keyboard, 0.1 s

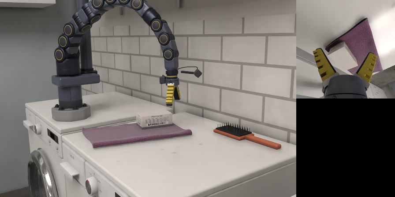R 88 248 1146, 4 100 -5, -31 -3 -95, 84. Camera 353, 0 20 98, 100 2 0

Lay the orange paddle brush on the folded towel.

> d16 s4 k1 e8 l1 x1
